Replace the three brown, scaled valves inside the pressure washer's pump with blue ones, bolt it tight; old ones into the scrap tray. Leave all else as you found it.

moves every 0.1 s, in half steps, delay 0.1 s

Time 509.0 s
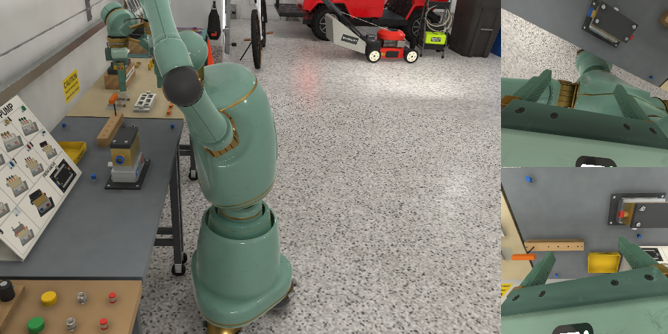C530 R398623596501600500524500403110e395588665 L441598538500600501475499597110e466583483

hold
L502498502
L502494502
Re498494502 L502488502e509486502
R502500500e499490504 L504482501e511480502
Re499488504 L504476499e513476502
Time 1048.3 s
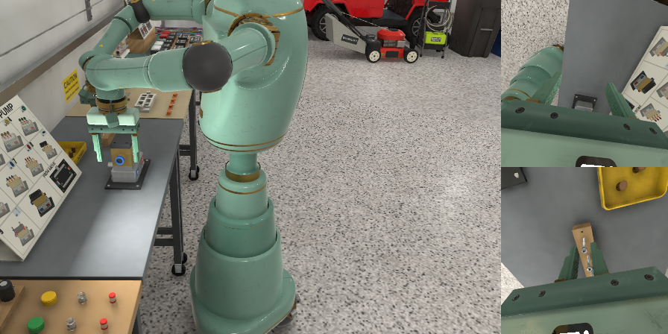C530 R373662602500600501400500497022e403571656 L425631478499600501400499495077e484559441

L507496470
L504498487
L501498496
hold
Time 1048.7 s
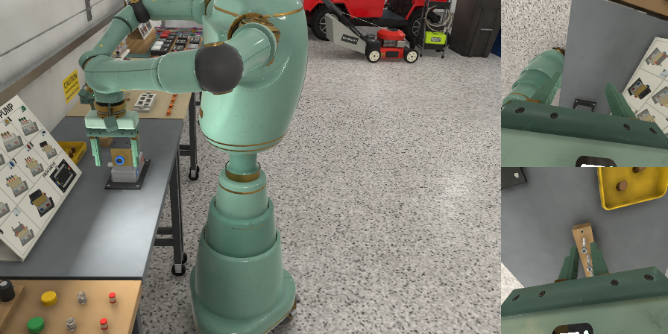C530 R373662602500600501400500497022e403571656 L426630472499600500400499495077e489559440

hold
hold
R500500502500500500478
hold
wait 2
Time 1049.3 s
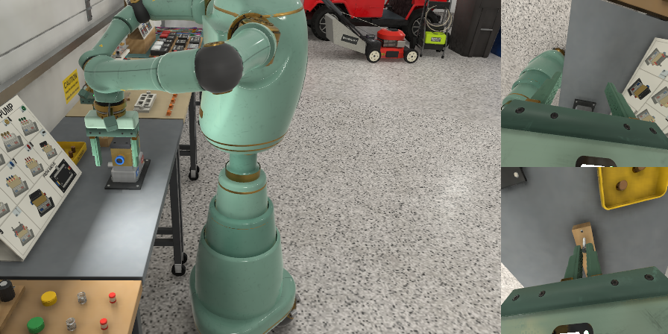C530 R373662602500600501400500497008e403571656 L426630472499600500400499495077e489559440

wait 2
R500498500
R500492500
R500484500
R502478500
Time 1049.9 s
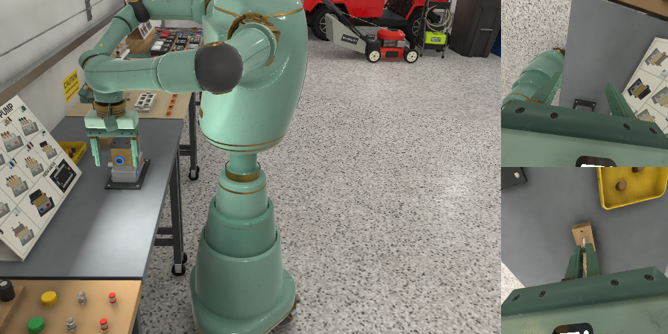C530 R373661602500600501400500497008e403570656 L426630472499600500400499495077e489559440

R502474500
R502472500
R502470500
R500470498
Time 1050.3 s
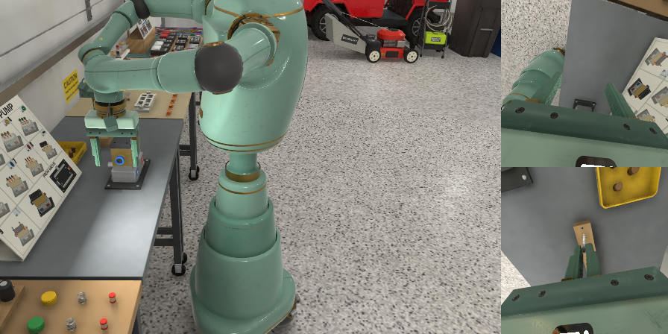C530 R373655602499600501400499497008e404567658 L426630472499600500400499495077e489559440

R500476500
R500480500
R502486500
R502492502
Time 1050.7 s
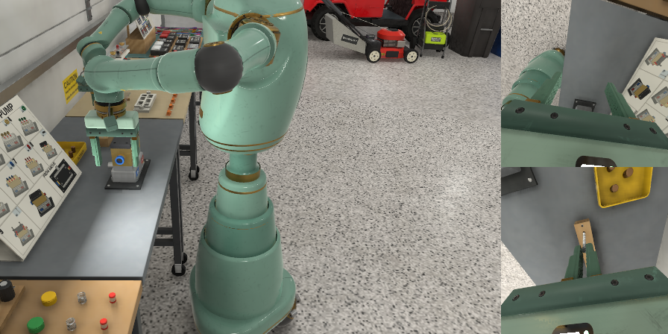C530 R373650602499600501400499497008e404564659 L426630472499600500400499495077e489559440

R502496502
hold
R500498500
hold
R500496500
R502488500500498500500
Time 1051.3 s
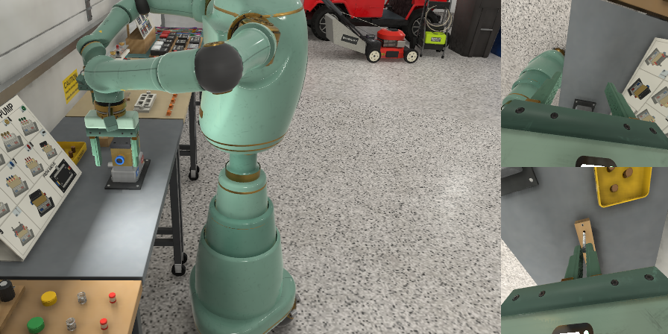C530 R373650602500600501400500497008e404564659 L426630472499600500400499495077e489559440

R502478502500494500500
R500458502500488500500
R502444498500482500500
R506446491500474498500
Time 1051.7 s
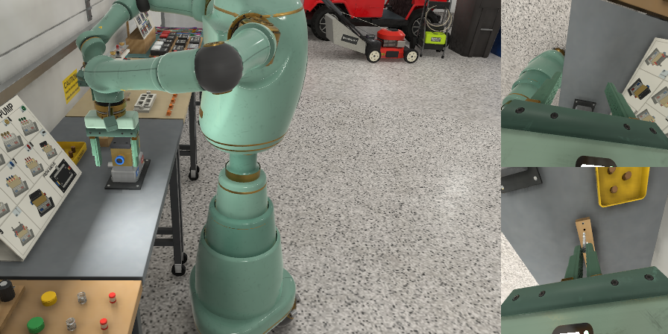C530 R373644602499600501400499492008e405561660 L426630472499600500400499495077e489559440

R512456486500470498500
R516468479500466500500
R520476476500464500500
R520478476500466500500
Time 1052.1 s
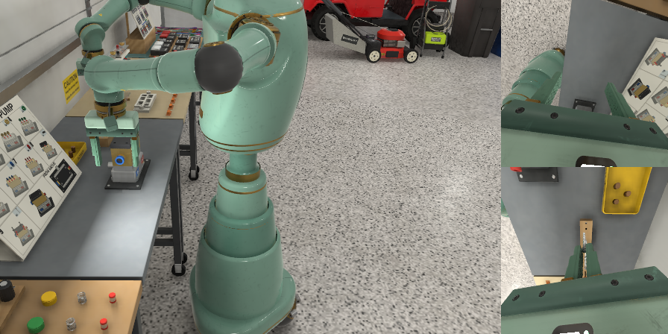C530 R375635599499600500405500470008e405555660 L426630472499600500400499495077e489559440

R520480478500466500500
R518480476500464500500
R518482476500464500500
R518480476500466500500
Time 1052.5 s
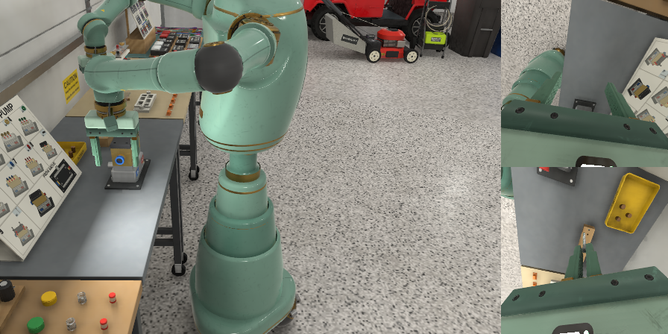C530 R380630594499600500416500445008e404551657 L426630472499600500400499495077e489559440

R520480476500466498500
R520482476500464498500
R516484477498464500500
R516486479498466500500
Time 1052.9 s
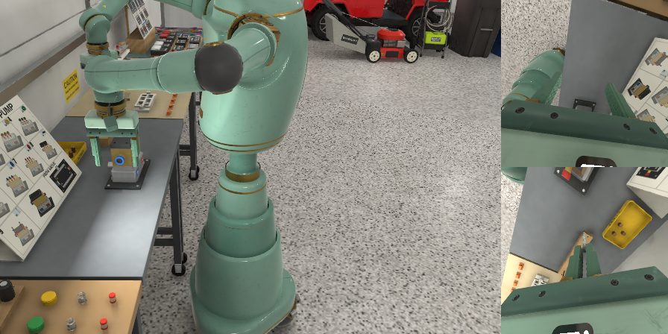C530 R384626588500600500434500425008e404548654 L426630472499600500400499495077e489559440

R517488481500466500500
R516488479500464500500
R516486479500464500500
R516486479500466500500
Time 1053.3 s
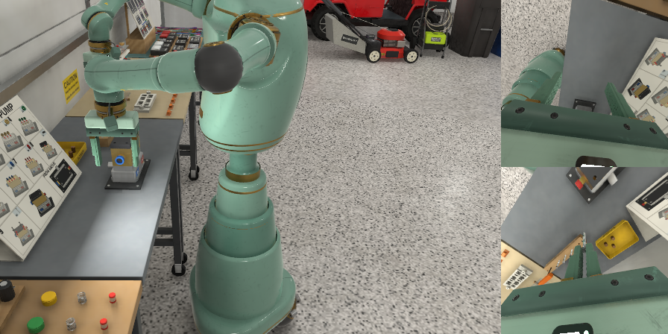C530 R387624583500600499457499410008e404546650 L426630472499600500400499495077e489559440

R517488481500466500500
R517490481500464500500
R517490481500464500500
R517488481500466500500
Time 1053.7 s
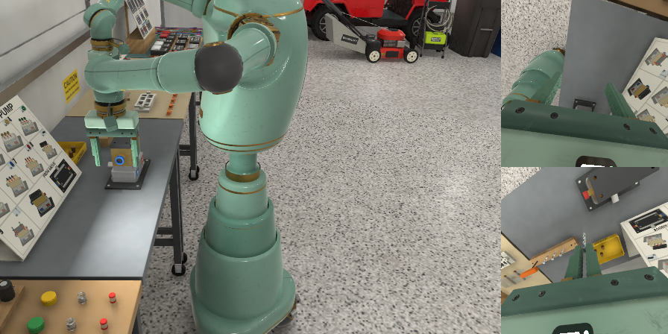C530 R390621579500600499483499401008e403544647 L426630472499600500400499495077e489559440

R517488481500466498500
R517490481500464498500
R517492481500464500500
R519496480500466500500
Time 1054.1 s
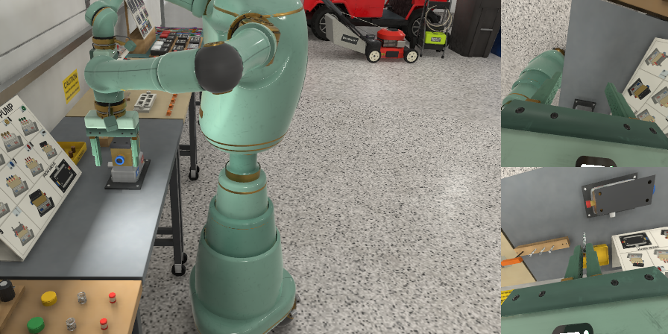C530 R394619574501600499510499401008e403542643 L426630472499600500400499495077e489559440

R519500480498466500500
R517504481498464500500
R515504481500464500500
R515502481500466500500
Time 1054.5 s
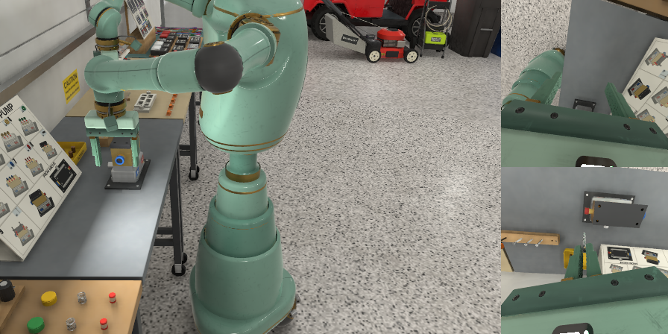C530 R397619570500600499537499407008e403542639 L426630472499600500400499495077e489559440

R517502481500466500500
R517502481500464500500
R517502481500464500500
R515504481500468500500
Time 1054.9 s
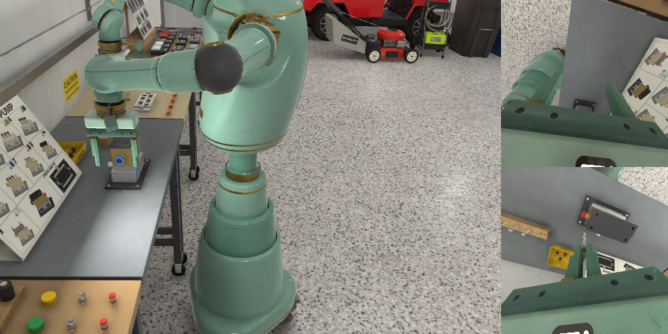C530 R401620566501600499560499420008e403542635 L426630472499600500400499495077e489559440

R513506483500470500500
R508512490498482500500
R504518497
R500516502500500500500
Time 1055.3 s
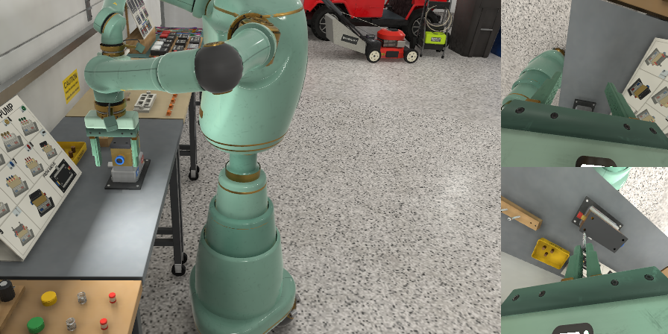C530 R403621562501600499575499434008e403542631 L426630472499600500400499495077e489559440

R500510502
hold
R502502500
hold
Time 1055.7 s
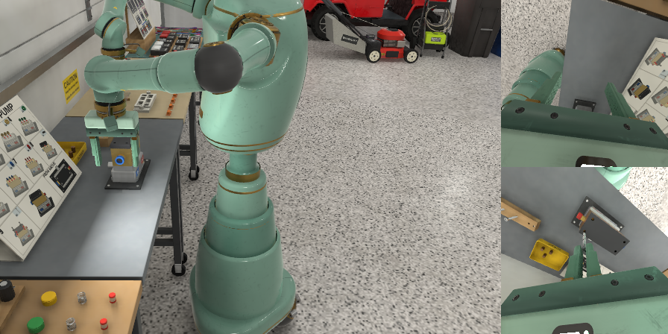C530 R403624562501600499576499434008e402544631 L426630472499600500400499495077e489559440

hold
hold
R502502502
R502506502
R502508502
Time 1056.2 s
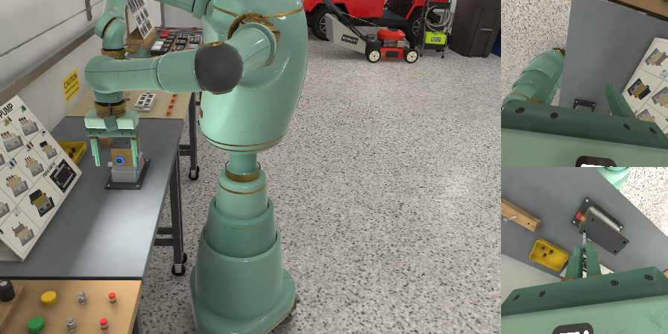C530 R403624562501600499575499434008e402544631 L426630472499600500400499495077e489559440

R502506500
R502504500
hold
hold
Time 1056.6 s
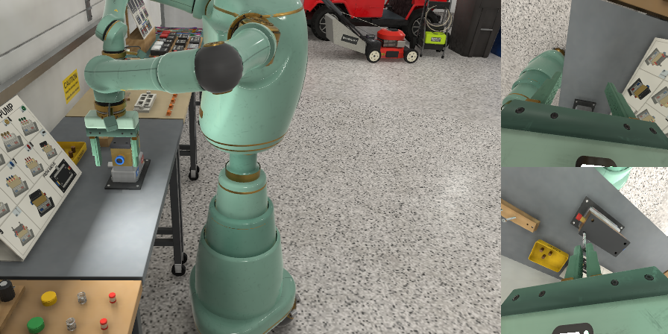C530 R404626562501600499575499434008e402545630 L426630472499600500400499495077e489559440

R500500502
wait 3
R502500500
R502502500
R502504500
R502504500
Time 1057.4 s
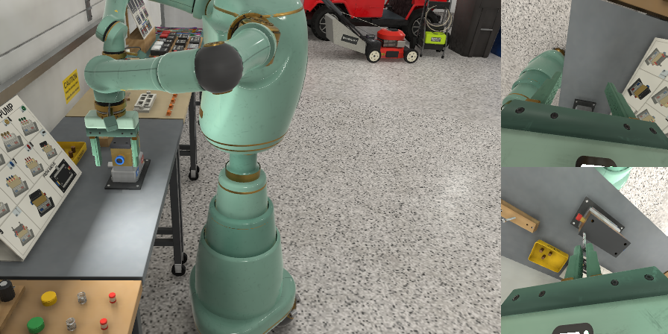C530 R404627562501600499575499434008e402545630 L426630472499600500400499495077e489559440

R500504500
R500504500
R500504500
R500504500
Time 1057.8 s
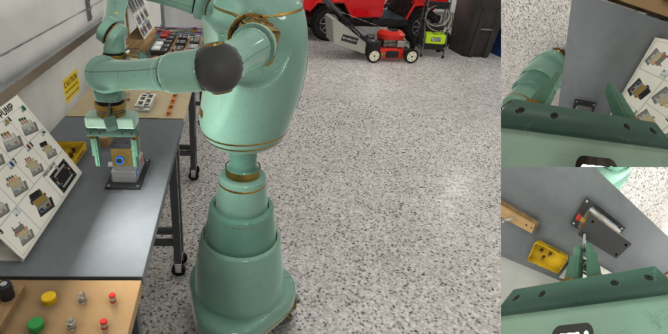C530 R404628562501600499575499434008e402546630 L426630472499600500400499495077e489559440

R500506500
R500508502
R500510500
R502510500
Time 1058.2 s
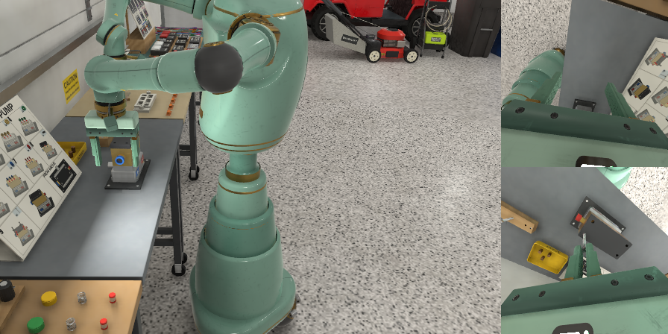C530 R404629562501600499575499434008e401547630 L426630472499600500400499495077e489559440

R502510500
R500512500
R500512500
R500510500
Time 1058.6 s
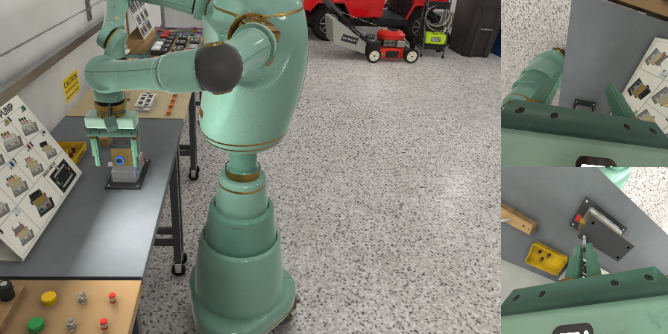C530 R404632562501600499575499434008e401548629 L426630472499600500400499495077e489559440

R502510500
R502510500
R502510500
R500510500
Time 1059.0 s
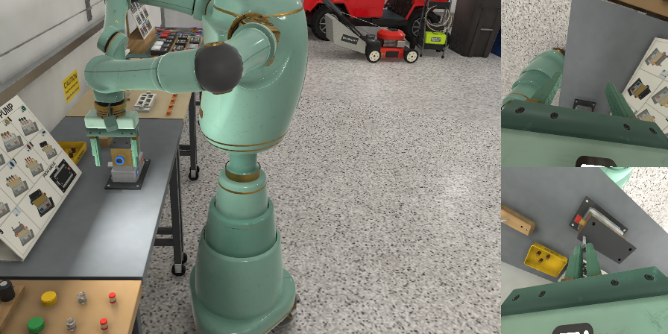C530 R404634562501600499575499434008e401550629 L426630472499600500400499495077e489559440

R500510500
R500510502
R502510502
R502510502
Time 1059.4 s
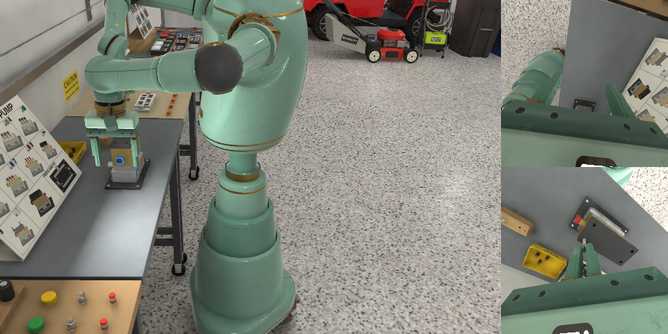C530 R404637562501600499575499434008e401551628 L426630472499600500400499495077e489559440

R502510502
R502510502
R500510502
R500510500
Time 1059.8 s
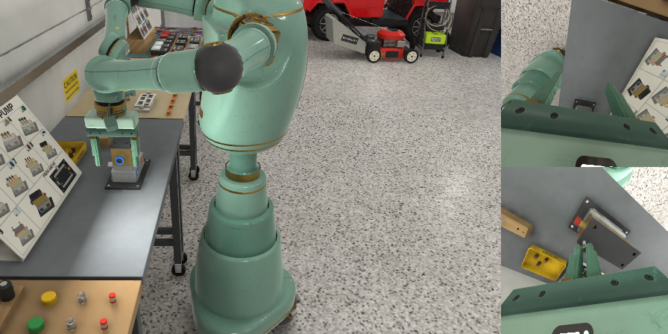C530 R404639562501600499575499434008e400553628 L426630472499600500400499495077e489559440

R500510500
R500510500
R500510500
R500510500
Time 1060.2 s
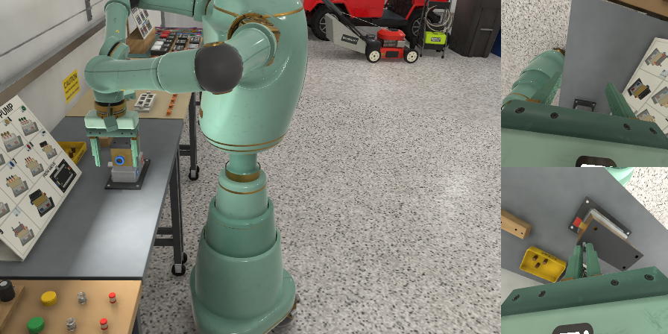C530 R404642562501600499576499434008e400554627 L426630472499600500400499495077e489559440

R500510500
R502510500
R502510500
R500510500
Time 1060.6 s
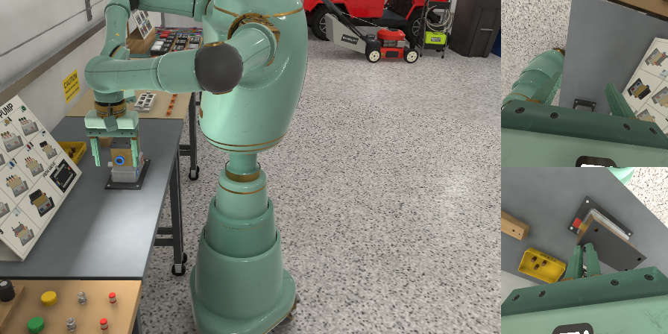C530 R404644562501600499575499434008e400556627 L426630472499600500400499495077e489559440

R502498500500500500500
R502496500500500500500
hold
hold
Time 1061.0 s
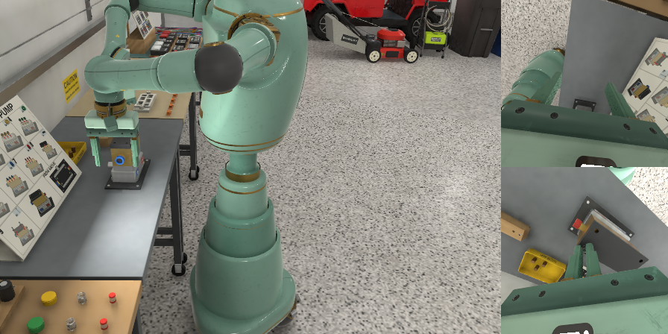C530 R404645562501600500575500434008e400556626 L426630472499600500400499495077e489559440

hold
hold
R502498500500500500507
hold
hold
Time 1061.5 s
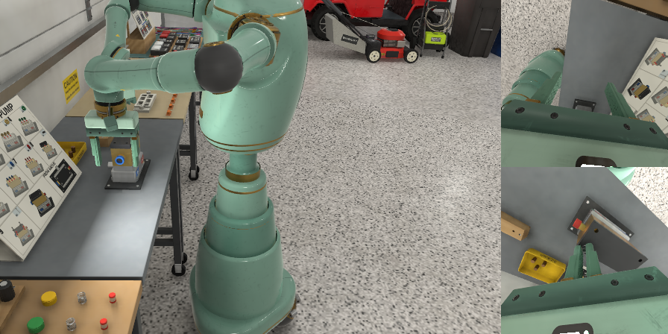C530 R404645562501600500575500434008e400556626 L426630472499600500400499495077e489559440

hold
hold
R500500500500508500500
R500500500500524500500
R502500500500546500500
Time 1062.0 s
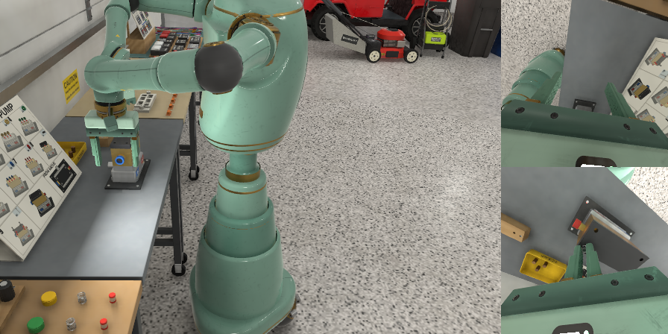C530 R404645562501600500572500431008e400556626 L426630472499600500400499495077e489559440

R502500500500566500500
R500502500498576500500
R502502498498578498500
R502502500500580498500
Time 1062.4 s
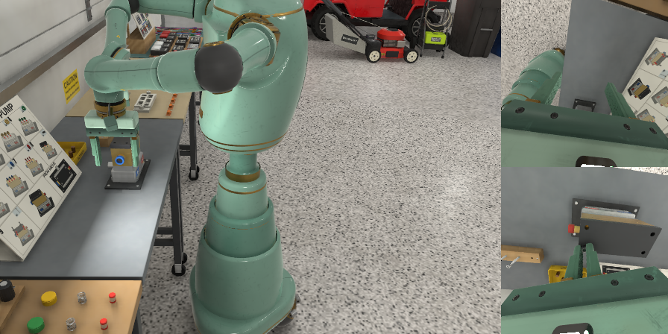C530 R404645562500600500529499404008e400558627 L426630472499600500400499495077e489559440

R502502500500580498500
R502500500500580500500
R502500500500580500500
R502500498498578500500
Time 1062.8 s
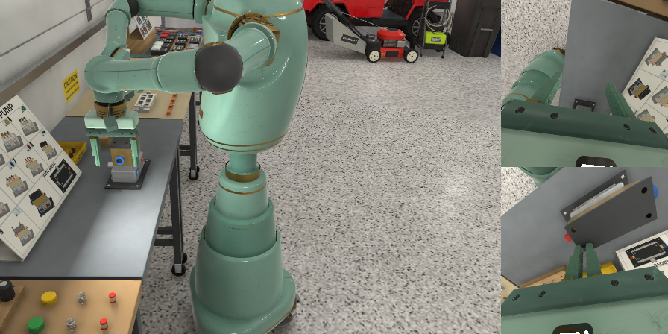C530 R404645562501600500469500405008e400562629 L426630472499600500400499495077e489559440

R502502498498578498500
R502502498498580498500
R502500500500580500500
R502500500500580500500
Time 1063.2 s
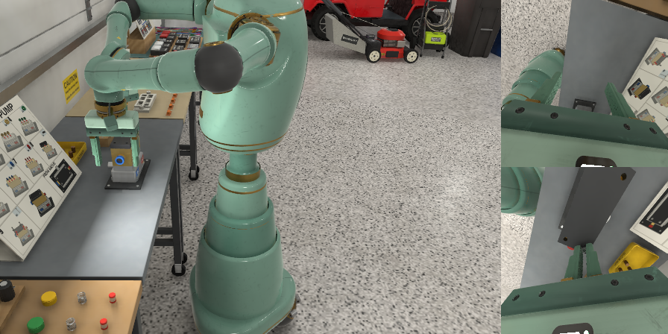C530 R404645562500600499420500440008e399565630 L426630472499600500400499495077e489559440

R502500500500580498500
R502502498498580498500
R502500498498580500500
R502500498500578500500
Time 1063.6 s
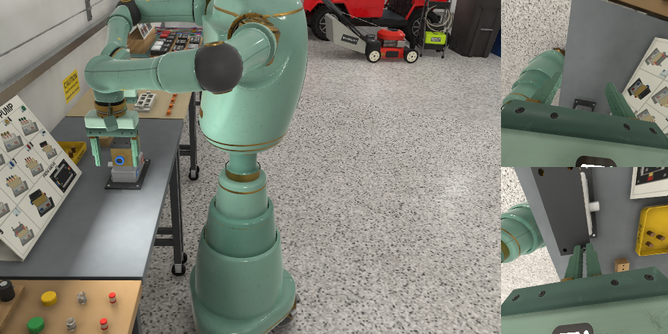C530 R404645562500600498400500497008e400569631 L426630472499600500400499495077e489559440

R502502500500578498500
R502502500500580500500
R502500500500580500500
R502500498500580498500
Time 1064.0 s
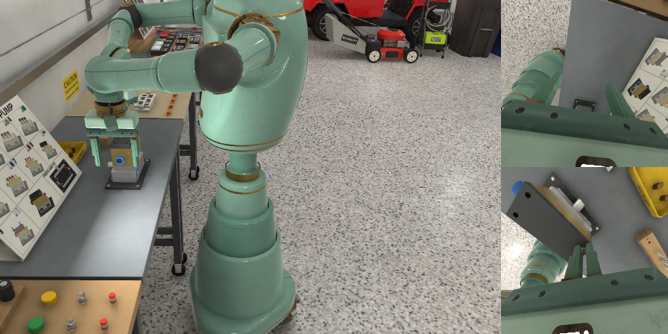C530 R404645562499600499416500554008e400573632 L426630472499600500400499495077e489559440

R502500498498580498500
R502502498498580500500
R502500500500580500500
R502500500500578498500
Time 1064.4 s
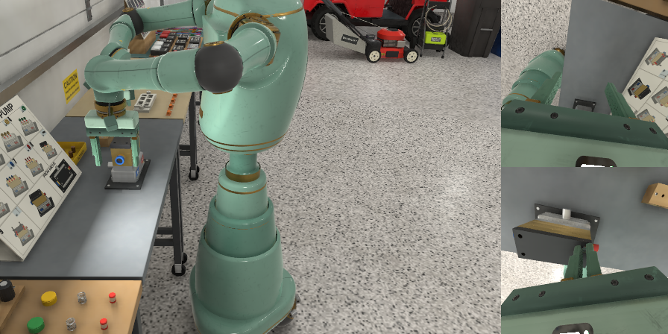C530 R404645562499600499463500593008e401578633 L426630472499600500400499495077e489559440

R502502500500578498500
R502502498500580500500
R502500498500580500500
R502500498498580498500
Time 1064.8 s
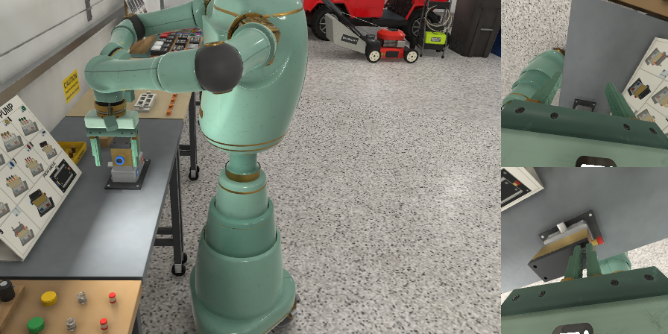C530 R404645562499600500522500597008e402582634 L426630472499600500400499495077e489559440

R502500500498580498500
R502502500500580500500
R502500498500580500500
R502500498500578498500
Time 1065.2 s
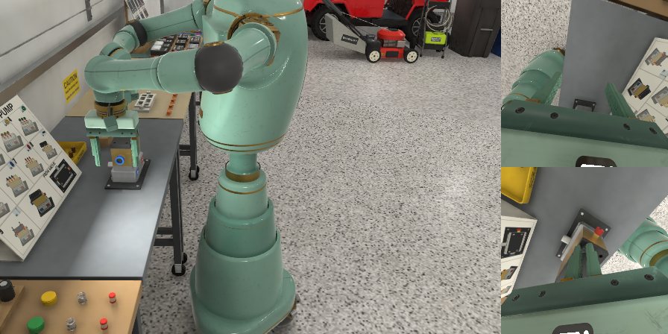C530 R404645562499600500574501567008e403587635 L426630472499600500400499495077e489559440

R502502498498578498500
R502500498498570500500
R502500500500554500500
R502500500500534498500
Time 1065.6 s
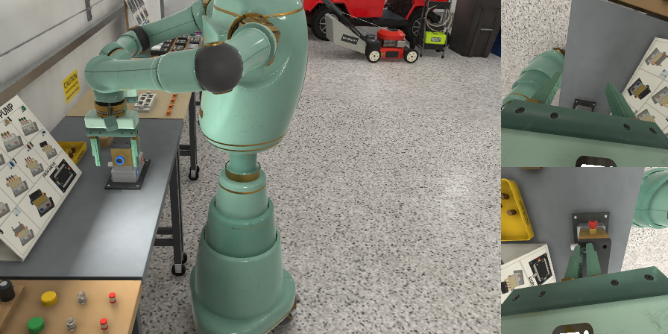C530 R404645562499600500598501518008e405592635 L426630472499600500400499495077e489559440

R502500498500514498500
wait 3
R500500500500500500500
hold
hold
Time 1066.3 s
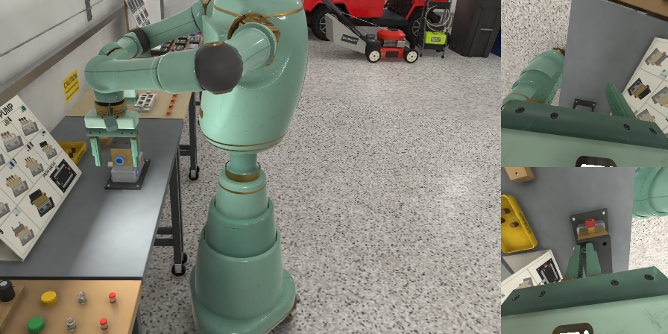C530 R404645562500600501600500507008e405594634 L426630472499600500400499495077e489559440

hold
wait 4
R500500500500500500515
R500500500500500500509
hold
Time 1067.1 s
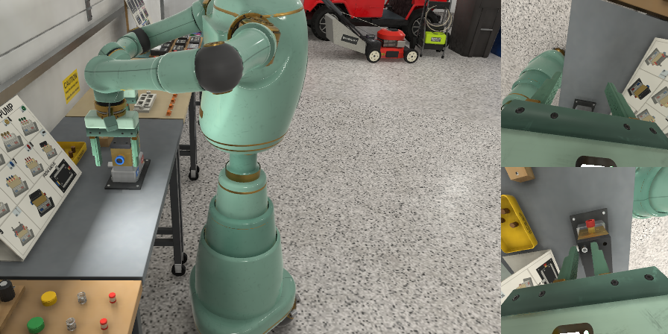C530 R404645562500600501600500507023e405594634 L426630472499600500400499495077e489559440

hold
R502498502500496500500
R502500500498476500500e493480503
R500500500498452502500e488470502
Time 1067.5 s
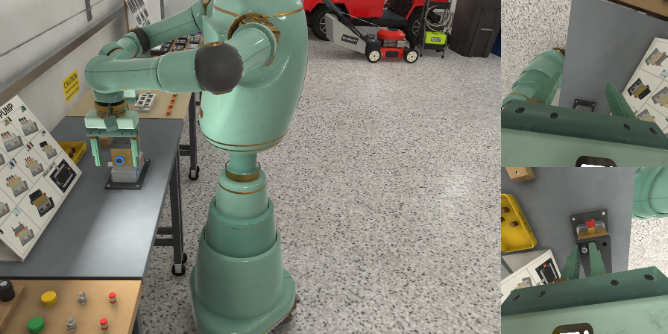C530 R404645562500600501599499511017e405594634 L426630472499600500400499495077e489559440

R500498500500426502500
R502498500500406500500
R500498500500398500500
R500498502500398500500
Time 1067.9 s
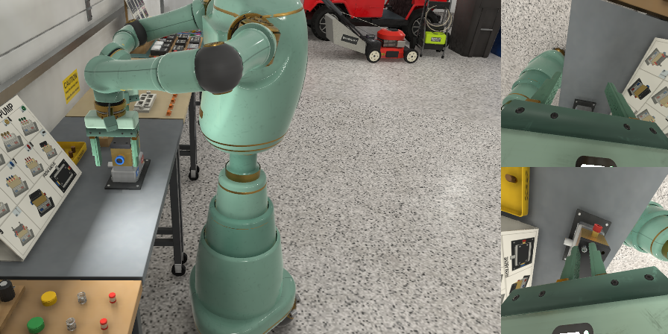C530 R404645562499600500576500565017e403587634 L426630472499600500400499495077e489559440

R500498502500398500500
R500500500500398500500
R500500500498398500500
R500500500498398500500
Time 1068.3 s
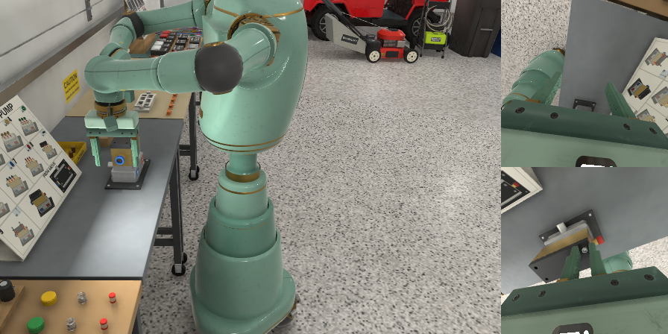C530 R404646562499600500508500600017e401580634 L426630472499600500400499495077e489559440

R500498500500396502500
R502498500500396502500
R502498500500398500500
R500498500500398500500e500486498
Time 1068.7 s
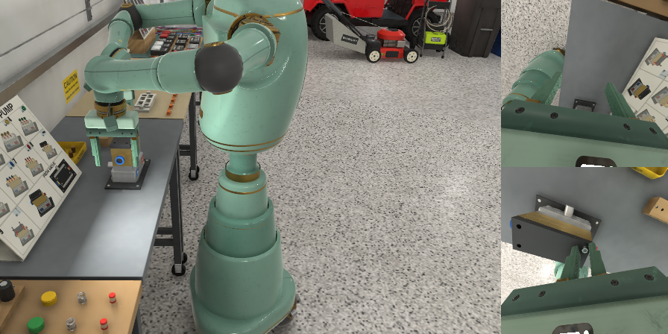C530 R404646562499600499435500576017e400574632 L426630472499600500400499495077e489559440

R500500500500398500500
R502500502500398500500
R502500502498398500500
R500498500498398500500
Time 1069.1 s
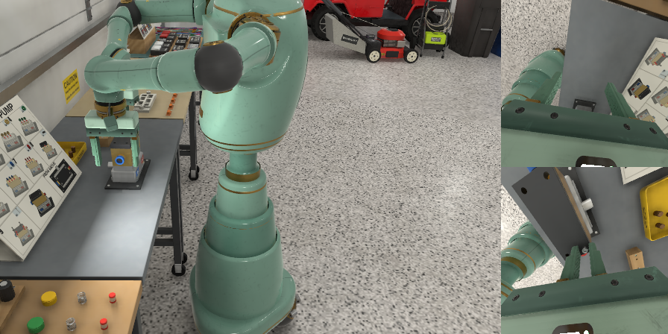C530 R404646562500600499400500508017e400570631 L426630472499600500400499495077e489559440

R500498500500398502500
R500498500500398502500
R500498500500396500500
R500498500500396500500
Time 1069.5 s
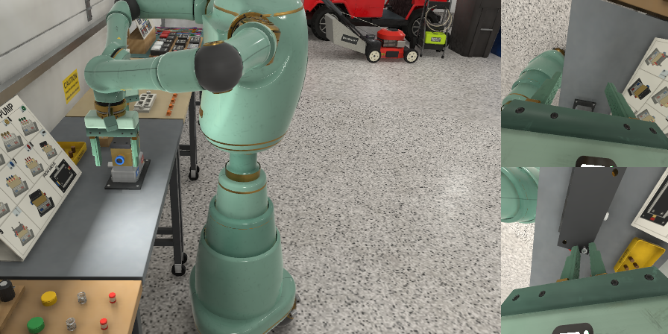C530 R404645562500600498424499435017e400564630 L426630472499600500400499495077e489559440

R500498500500398500500
R500500500500398500500
R502500502500398500500
R500498502500398502500
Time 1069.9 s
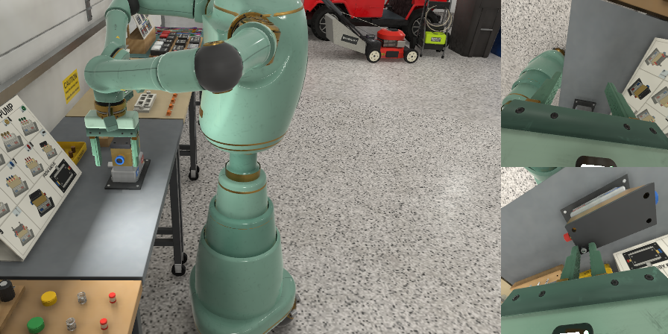C530 R404646562501600499493499400017e400560628 L426630472499600500400499495077e489559440

R500498500500398502500
R502498500500402500500
R502500500500420500500
R500500500500444500500
